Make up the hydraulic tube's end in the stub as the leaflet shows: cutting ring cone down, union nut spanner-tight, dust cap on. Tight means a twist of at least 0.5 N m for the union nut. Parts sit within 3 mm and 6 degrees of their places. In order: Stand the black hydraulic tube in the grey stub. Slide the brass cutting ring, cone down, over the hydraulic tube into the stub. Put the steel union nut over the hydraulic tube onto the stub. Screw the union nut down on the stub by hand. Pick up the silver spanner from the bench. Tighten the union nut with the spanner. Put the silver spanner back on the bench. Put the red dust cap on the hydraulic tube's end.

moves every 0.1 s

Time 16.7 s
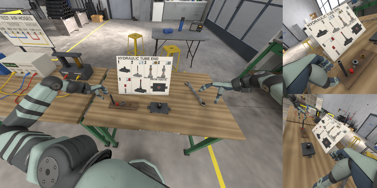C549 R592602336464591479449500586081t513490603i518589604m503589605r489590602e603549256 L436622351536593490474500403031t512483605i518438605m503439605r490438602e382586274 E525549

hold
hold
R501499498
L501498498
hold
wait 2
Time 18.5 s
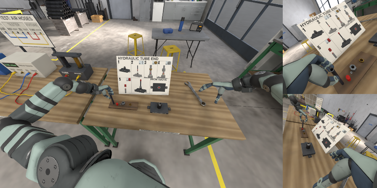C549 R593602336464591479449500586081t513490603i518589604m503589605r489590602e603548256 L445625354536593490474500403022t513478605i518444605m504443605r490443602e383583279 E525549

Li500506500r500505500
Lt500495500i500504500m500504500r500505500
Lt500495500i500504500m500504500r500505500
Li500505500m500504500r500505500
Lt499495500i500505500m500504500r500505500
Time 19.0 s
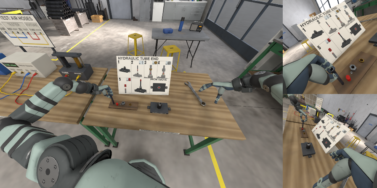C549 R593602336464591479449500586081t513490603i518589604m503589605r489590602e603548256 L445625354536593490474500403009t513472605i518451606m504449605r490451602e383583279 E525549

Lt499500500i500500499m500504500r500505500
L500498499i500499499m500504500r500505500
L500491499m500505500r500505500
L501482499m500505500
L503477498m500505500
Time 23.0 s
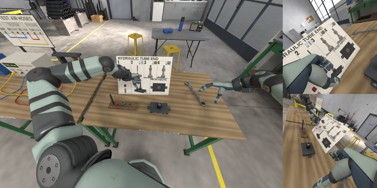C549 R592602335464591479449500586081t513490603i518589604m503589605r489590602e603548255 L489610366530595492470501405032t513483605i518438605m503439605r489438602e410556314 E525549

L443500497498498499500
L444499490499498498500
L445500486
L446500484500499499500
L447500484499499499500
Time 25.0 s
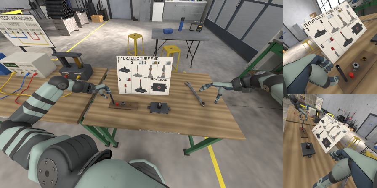C549 R593602336464591479449500586081t513490603i518589604m503589605r489590602e603548256 L441624354536593491475500403025t513478604i518441605m503440605r489442602e383586278 E525549

L514503497t500497500i500502500m500501500
L511502496t500494499i500503500m500502500
L506500498t500501500i500501500m500501500
hold
Li500499500
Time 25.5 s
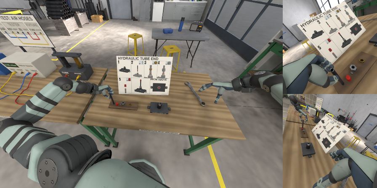C549 R593602336464591479449500586081t513490603i518589604m503589605r489590602e603548256 L444625354536593491475500403021t513477604i517443605m503442605r489442602e383585279 E525549

Lt500500501i500501500m500502500r500501500
Lt500496500i500504500m500505500r500505500
L501499498
Lt500495500i500505500m500505500r500505500
Lt500496500i500505500m500505500r500505500
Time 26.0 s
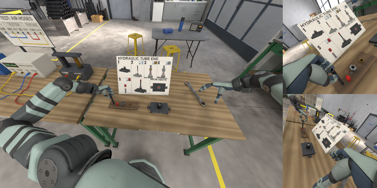C549 R593602336464591479449500586081t513490603i518589604m503589605r489590602e603548256 L445625354536593491475500403015t513475604i517447605m503447605r489446602e383585279 E525549

Lt500496500i500505500m500505500r500505500
Lt500496500i500505500m500505500r500505500
Lt500499500m500505500r500505500
Lt500501500i500500499m500505500r500505500
Lt500498499i500502499m500500499r500506500
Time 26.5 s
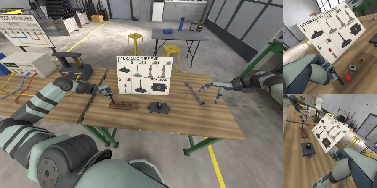C549 R593602336464591479449500586081t513490603i518589604m503589605r489590602e603548256 L445625354536593491475500403007t512473605i518451605m503455606r489455602e383585279 E525549

Lt501492498i500504499m500500499
Lt501490497i500505499
Lt501493499
Lt501493498i499506498m501502499
L500496499
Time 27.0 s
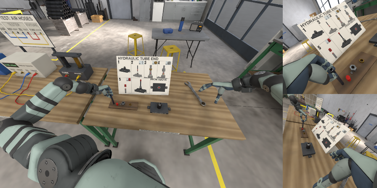C549 R593602336464591479449500586081t513490603i518589604m503589605r489590602e603548256 L445625354536593491475500403005t513471604i518451606m503454605r489458602e383585279 E525549

L500492499
L501488499m500503499
L501485498
L500483498
L500483499
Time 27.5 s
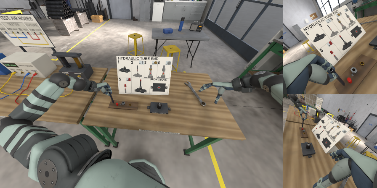C549 R593602336464591479449500586081t513490603i518589604m503589605r489590602e603548256 L444619354536593491475500403005t513471604i517452606m503454605r489458602e383584280 E525549

L501489499
L501495499
hold
hold
L503491498
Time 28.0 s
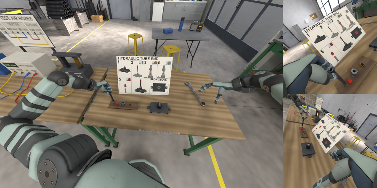C549 R593602336464591479449500586081t513490603i518589604m503589605r489590602e603548256 L445617354536593491475500403005t513471604i517452606m503454605r489458602e384583281 E525549

L508484497
L522482496
L536484495
L546486493
R501500498 L551487492501501500500
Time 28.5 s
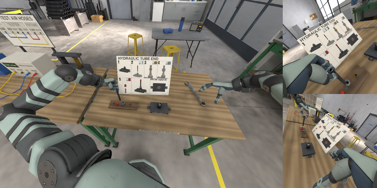C549 R593602336464591479449500586081t513490603i518589604m503589605r489590602e603548256 L458609353536593491475500403005t513471604i517452606m503455605r489458602e386575289 E525549

L553490492502501501500
L553494492502501501500t501491498i500506498
L554496492502502502500t501491497
L553498492503502502500i500507498m500503498
L554498493503502502500t500492497i500506498e543471534
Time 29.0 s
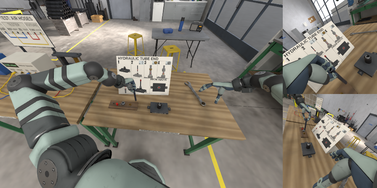C549 R593602335464591479449500586081t513490603i518589604m503589605r489590602e603548256 L489607349532594494472503404004t513470604i518451606m503455605r489458602e400558307 E525549

L554498492503503502500t500495498m500502499e549475532
L553499492503503502500
L552499493504502502500i499505498
L550499493503502502500t501493499
L547500493503502502500
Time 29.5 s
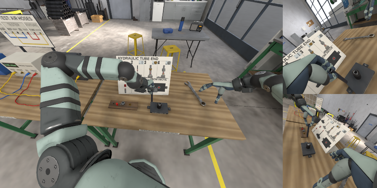C549 R593602335464591479449500586081t513490603i518589604m503589605r489590602e603548255 L514606347528596497468506406004t512471604i518452605m503455604r489458602e428545320 E525549

L539502495
L530504496501501500500
L521505497501501500500e525503506
L514504497e518505505
L507502498
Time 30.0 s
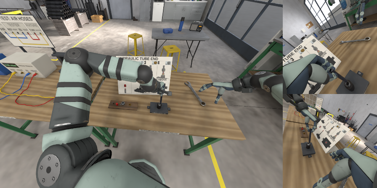C549 R592602335464591479449500586081t513490603i518589604m503589605r489590602e603548255 L529609345527596499466508406004t512471605i518452605m503455605r489458602e445543323 E525549

hold
hold
L499499499
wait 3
L498499499
hold
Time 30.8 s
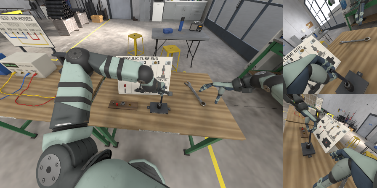C549 R592602335464591479449500586081t513490603i518589604m503589605r489590602e603548255 L530609345527596499466508406004t512471605i518452605m503455605r489458602e445543324 E525549

hold
hold
L500503501498500504500
L502506502496500507500
L502507501496500506500t502493498
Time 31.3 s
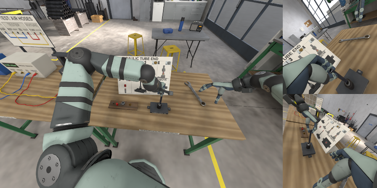C549 R593602335464591479449500586081t513490603i518589604m503589605r489590602e603548256 L530610346523597497466505406004t512471605i518452605m503455605r489458602e448543324 E525549

L501506500
L499506500
L499507499
L499507499500500500500
L499506499
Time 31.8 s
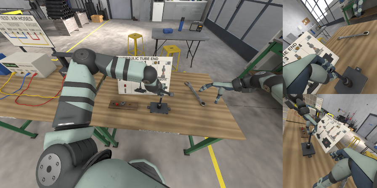C549 R592602335464591479449500586081t513490603i518589604m503589605r489590602e603548255 L530615346520598494466501406004t513470605i518452606m503455605r489458602e450544324 E525549

L499503499
L499501499
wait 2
Lt500497499i500503499m500501500
Lt500501500i500501500m500500501
Li500499500m500499500r500499500
